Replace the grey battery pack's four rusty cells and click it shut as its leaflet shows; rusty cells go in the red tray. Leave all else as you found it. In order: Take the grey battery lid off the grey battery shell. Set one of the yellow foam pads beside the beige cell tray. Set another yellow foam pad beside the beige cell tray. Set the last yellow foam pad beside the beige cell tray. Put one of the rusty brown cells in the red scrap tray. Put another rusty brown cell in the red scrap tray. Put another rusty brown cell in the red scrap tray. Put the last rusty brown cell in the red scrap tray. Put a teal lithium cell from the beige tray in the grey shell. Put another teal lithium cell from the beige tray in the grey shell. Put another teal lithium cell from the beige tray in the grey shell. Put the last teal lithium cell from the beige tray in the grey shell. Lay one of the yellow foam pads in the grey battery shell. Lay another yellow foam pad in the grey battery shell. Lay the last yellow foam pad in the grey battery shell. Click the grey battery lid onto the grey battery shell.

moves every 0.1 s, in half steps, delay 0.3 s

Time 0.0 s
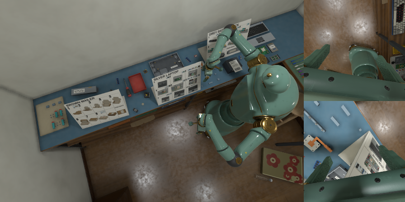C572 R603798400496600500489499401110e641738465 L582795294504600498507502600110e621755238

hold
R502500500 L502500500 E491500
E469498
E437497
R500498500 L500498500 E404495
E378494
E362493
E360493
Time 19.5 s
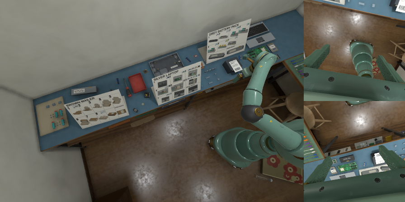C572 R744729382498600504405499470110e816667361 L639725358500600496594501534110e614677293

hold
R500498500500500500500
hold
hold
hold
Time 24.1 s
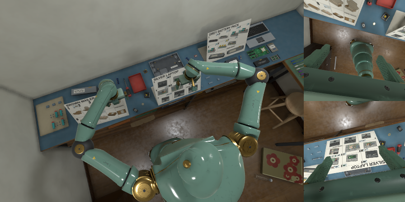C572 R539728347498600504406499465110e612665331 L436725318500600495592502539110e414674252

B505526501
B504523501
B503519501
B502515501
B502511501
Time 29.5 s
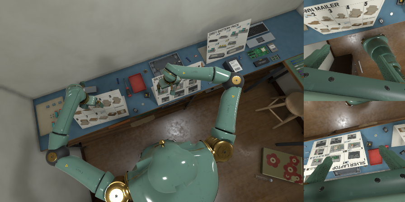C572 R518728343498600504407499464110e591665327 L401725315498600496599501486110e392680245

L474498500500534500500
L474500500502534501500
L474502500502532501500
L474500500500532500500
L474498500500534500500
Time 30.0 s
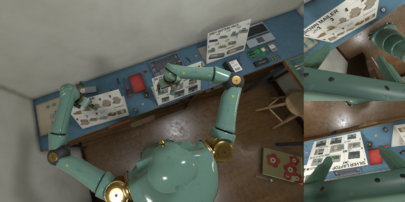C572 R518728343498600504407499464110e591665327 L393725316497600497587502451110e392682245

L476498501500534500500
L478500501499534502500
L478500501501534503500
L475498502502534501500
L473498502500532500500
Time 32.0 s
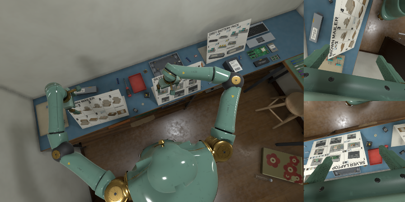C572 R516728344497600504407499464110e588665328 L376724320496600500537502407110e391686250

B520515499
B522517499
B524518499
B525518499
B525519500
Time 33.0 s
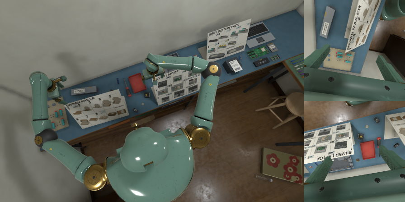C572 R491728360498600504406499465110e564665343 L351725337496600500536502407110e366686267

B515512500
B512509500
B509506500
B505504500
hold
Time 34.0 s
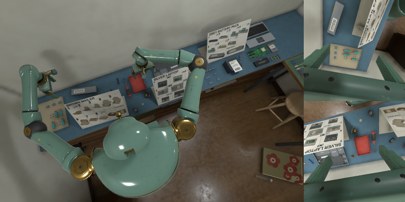C572 R480728367498600504406499465110e552665350 L340724344496600500536502407110e354686274

B504503500
B504503500
B505503500
B506504500
B506505500
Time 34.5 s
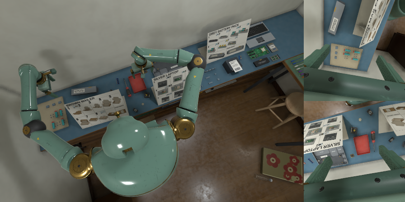C572 R478728368498600504406499465110e551665351 L338724346496600500536502407110e352686276

B507505500
B507505500
B507506499
B508506499
B508506500
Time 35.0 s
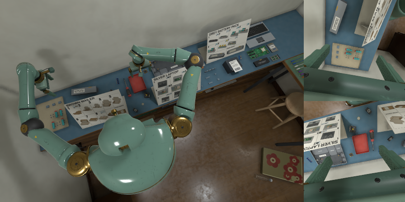C572 R475728371498600504406499465110e547665354 L334724348496600500536502407110e349686278

B508506500
B509506500
B509507500
B508507499
B508506499
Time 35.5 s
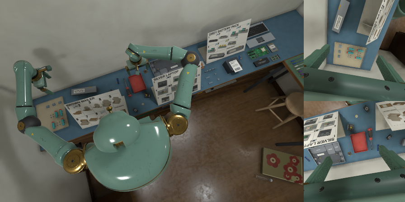C572 R470728374498600504406499465110e542665357 L329724352496600500536502407110e344686281

B508506500
B508506500
B508506500
B508506500
B507505499
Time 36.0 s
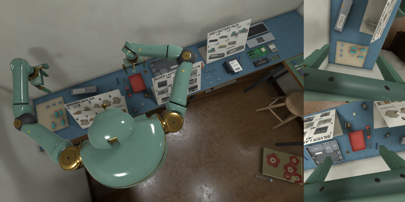C572 R465728377498600504406499466110e537665360 L325724355496600500536502407110e339686285

B507505499
B507505500
B506504500
B505503500
B504503500
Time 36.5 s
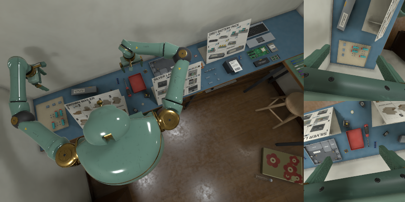C572 R461728380498600504406499466110e533665362 L321724358496600500536502407110e335686287

B504503500
B503503500
B502502500
B502501500
hold
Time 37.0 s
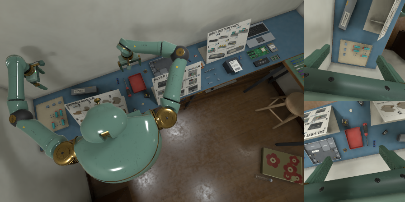C572 R459728381498600504406499466110e531665364 L318724359496600500536502407110e332686289

hold
hold
hold
hold
hold
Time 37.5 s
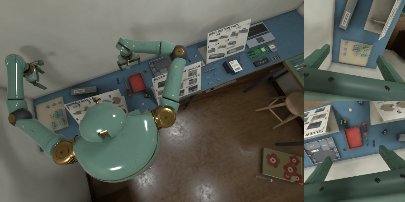C572 R458728382498600504406499466110e530665364 L318724360496600500536502407110e332686289

hold
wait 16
L503498499 B500501500
L504498500 B500502500
L504500502 B500503500
L507500503 B500504500
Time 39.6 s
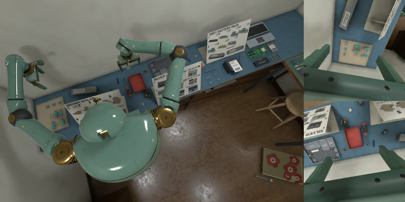C572 R458728382498600504406499466110e530665364 L318724360496600500536502407110e332686289

L510500502 B500504500
L510498502 B500505500
L512498503 B500506500
L514500503 B500507500
L516500504 B500508500
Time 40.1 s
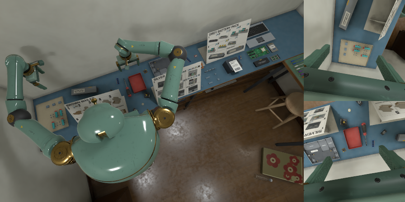C572 R456728381498600504406499466110e528665363 L318724360496600500536502407110e330686289

L517500507 B500509499
L519498508 B500510499
L519498506 B500511500
L519500506 B500511500
L521500506 B500511500
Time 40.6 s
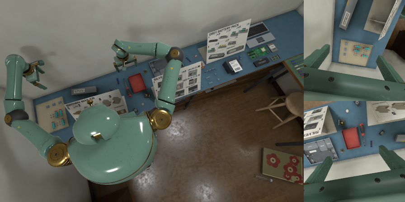C572 R451728379498600504406499466110e524665362 L318724360496600500535502406110e327686289

L525498508 B500512500
L527498509 B500513499
L527500509 B500514499
L525500508 B500515500
L525498508 B500515500
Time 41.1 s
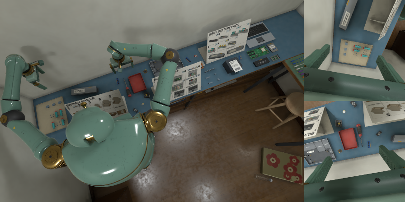C572 R445728376498600504406499466110e518665359 L318724360496600500535502406110e322686288

L527498509 B500515500
L530500512 B500515500
L530500512 B500516499
L530498510500498500500 B500516499
L530498510 B500516500
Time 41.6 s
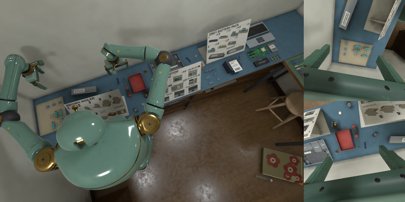C572 R437728373498600504406499466110e510665356 L318725360496600500535502406110e316685288

L530498510 B500517500
L530498510 B500517500
L530500510 B500517500
L532500511 B500517499
L532500511 B500517499
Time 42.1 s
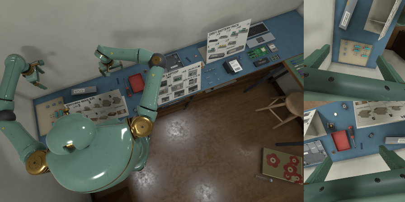C572 R429728370498600504406499466110e502665353 L318724360496600500536502407110e310685289

L532498511 B500517500
L530498510 B500517500
L530500510 B500516499
L530500510 B500516499
L532498511 B500516500
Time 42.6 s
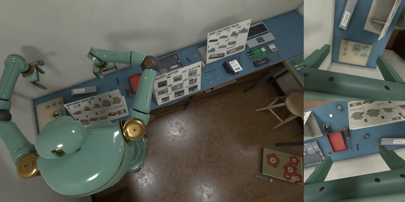C572 R421728367498600504406499466110e493665349 L318724360496600500536502407110e305684289

L529498509 B500516500
L526500510 B500516500
L526500510 B500515500
L527498509 B500514499
L529498509 B501514499
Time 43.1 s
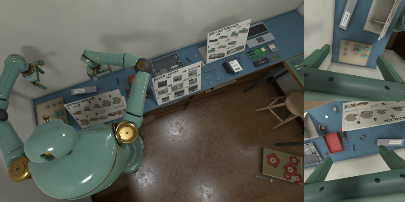C572 R412728364498600504406499467110e485665346 L318725360496600500536502407110e301684290

L527498508 B500514500
L522500509 B500513500
L521498506 B500512500
L523498507 B500512500
L523498507 B500511499
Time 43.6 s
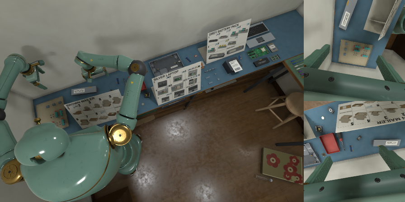C572 R405728361498600504406499467110e478665343 L318725360496600500535502406110e298683291

L519500507 B500510499
L517500505 B500510500
L516498504 B500509500
L514498503 B500508500
L514500503 B500507500
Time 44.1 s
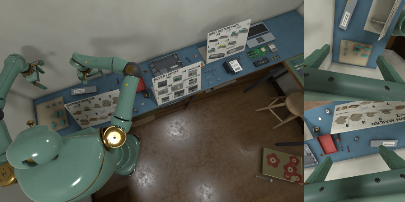C572 R399728359498600504406499467110e472665341 L318725360496600500535502406110e296683292

L513500505 B500506500
L511498504500498500500 B500505500
L508498501 B500504500
L506500500 B500504500
L506500500
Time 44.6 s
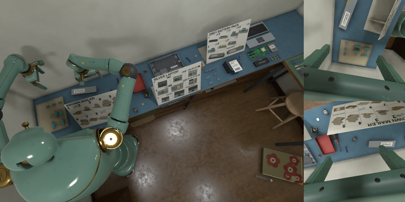C572 R396728358498600504406499467110e469665340 L318724360496600500536502407110e295682292

B500502500
hold
L500498500
hold
hold
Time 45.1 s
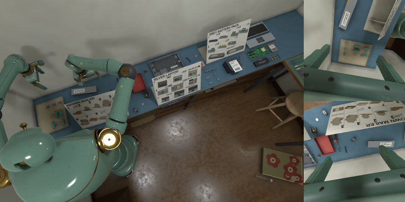C572 R395728358498600504406499467110e467665339 L318725360496600500536502407110e294682292

hold
R500500500500502500500
R500500500500506500500
R500500500500510500500
R499500502500518500500
R499500504500524500500
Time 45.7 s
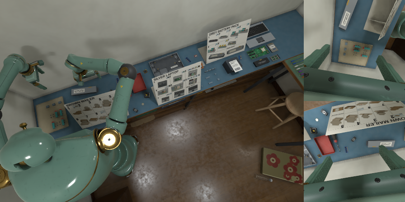C572 R395728358498600504405499470110e467665339 L318724360496600500536502407110e295682292

R498500506498530499500
R498502506498538499500e494496500
R497502507500544500500e494494500
R498500510500550500500e494496500
R498502510500556500500e493498502
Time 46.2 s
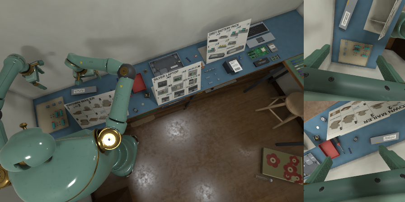C572 R395729360499600503400499494110e466665340 L318724360496600500536502407110e295682292

R496502509498560499500e492500503
R496502511498566499500e490498503
R497504514499570497500e491500501
R498504516501574498500e491500501
R496504516501578498500e491498501
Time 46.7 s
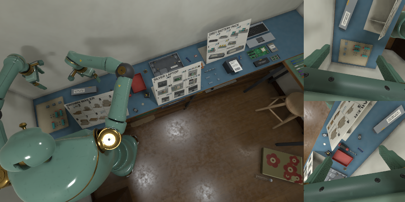C572 R394730365502600502416501554110e464665340 L318725360496600500536502407110e295682292

R497502514501582498500e488498502
R498502516501586498500e488500502
R497504518501588498500e488500502
R497502518501588498500e488498502
R497502518501590498500e488498502
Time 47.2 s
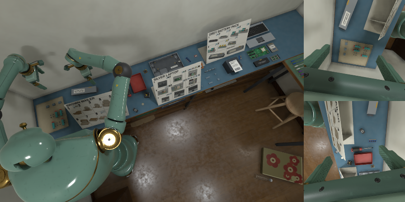C572 R395731370505600499472502596110e461665341 L318724360496600500536502407110e295682292

R497504518501592498500e487500501
R497502518501592496500e487500501
R497500518501592496500e487500501
R497500518501590498500e488498502
R499502519501588498500e488500502
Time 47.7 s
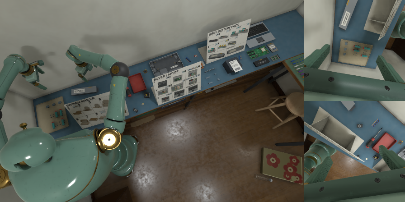C572 R396731375505600495563501578110e458664341 L318724360496600500536502407110e295682292

R499502519501588496500e489498500
R500502517503586497500e489500500
R498500516503582499500e489498500
R498500516501578498500
R498498516503576499500
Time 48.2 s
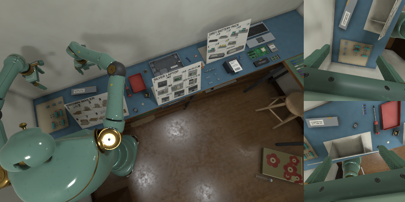C572 R397732379502600493599499512110e454664341 L318724360496600500536502407110e295682292

R499500514503572499500
R501498513503566499500e492496499
R501498513503562499500e490494498
R499498513503556499500e492498499
R498498510502550501500e491498501
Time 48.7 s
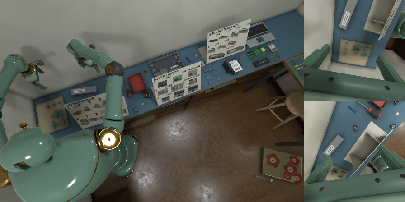C572 R396732382498600494583498444110e452664342 L318724360496600500536502407110e295682292

R499498508500544500500
R502498507500538500500
R502498507502532501500
R500500504502526501500
R499500502500520500500
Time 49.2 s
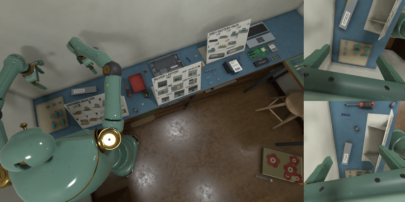C572 R395732384497600496548498412110e449664342 L318724360496600500536502407110e295682292

R499498502500512500500
hold
hold
hold
hold
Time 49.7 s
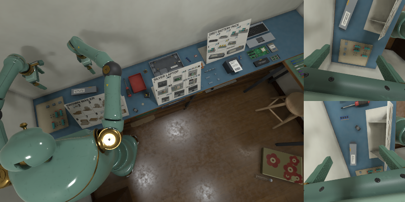C572 R394732385496600498534499406110e449664342 L318724360496600500536502407110e295682292

hold
hold
R501498498
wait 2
R501500498
R501504498 L501504498
R501512498e499512502 L501512498e500512500
R501522498e501524503 L500522500e499522502
R500530500e501534503 L500530500e497530501
R500536500e502542505 L500536500e495538502
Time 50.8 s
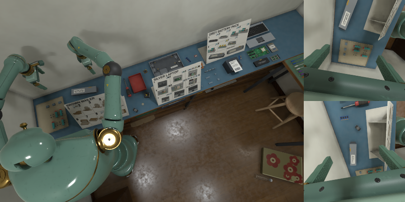C572 R394733385496600498534499406110e449665342 L318726360496600500536502407110e294684292

R501546498e504548506 L500546500e495546502
R500552500e503552508 L500552500e495550502
R500552500e503552508 L501552498e493548502
R501550498e503548508 L501548498e493546502
R501540498e502542505 L501542498e494540504
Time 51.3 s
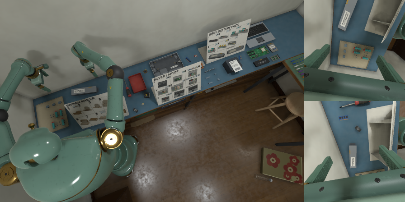C572 R394745385496600498534499406110e450678343 L318738360496600500536502407110e293695293

R500536500e502542505 L500538500e494538504
R501544498e502546507 L500544500e494544504
R501546498e503548508 L500544500e492544503
R500544500e503546508 L500544500e492544503
R500538500e502542507 L501540498e492540503
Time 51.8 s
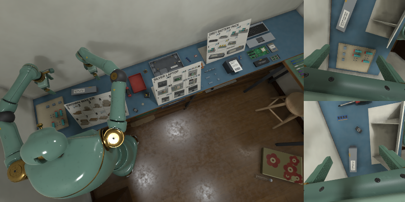C572 R394758385496600498534499406110e452690345 L318751360496600500536502407110e291707294

R501536498e502540507 L501536498498500499500e492538503
R501542498e503546510 L501542498e491540505
R500546500498502499500e503548510 L501544498e490542505
R500542500e503546510 L500542500e490542505
R501542498500500500500e507546509 L498542499e490542505
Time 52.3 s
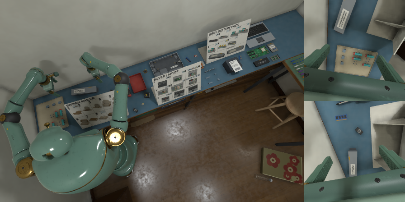C572 R394770385496600498534499406110e453703347 L318763360496600499536501407110e289719295

R501540498e507544509 L499540497e490540505
R501538498e505540509 L501536498e490536505
R501536498e505542509 L501538498e490536505
R501534498e505540509 L501536498e490534505
R501536498e505540510 L500536500e490534505
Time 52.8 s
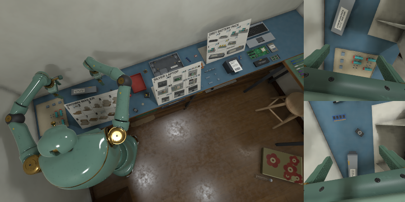C572 R394783385496600497533499406110e455715350 L318776360496600499536501407110e286730296

R501538498e505542510 L501536498e489534506
R500534500e506544511 L501532498e487532506
R501526498e507540509 L501526498e489528506
R501516498e506528507 L501516498502500501500e492518503
Re503516503 L501506498e496504500
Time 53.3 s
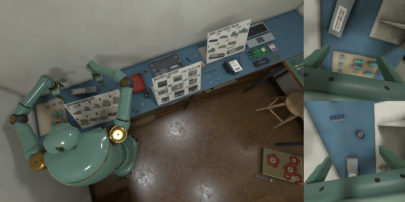C572 R394792385496600497533499406110e457727352 L318785360496600499536501407110e283739298

R501500496 L501500496
hold
hold
hold
hold
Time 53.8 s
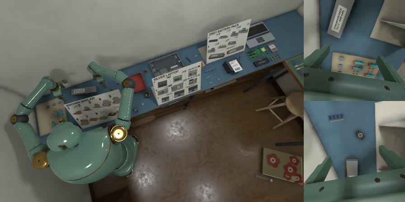C572 R394794385496600497533499406110e458731353 L318787360496600500536502407110e281741298

R501500498502500501500 E500493
E500470
E500438
E500405
E500382
E500374
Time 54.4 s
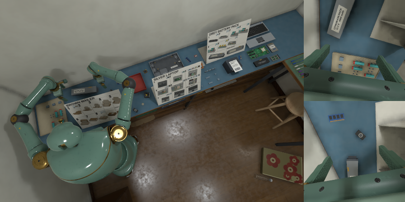C572 R394794385496600498533499406110e458731353 L318787360496600500536502407110e281741298

E500381
E500404
E500439
hold
hold
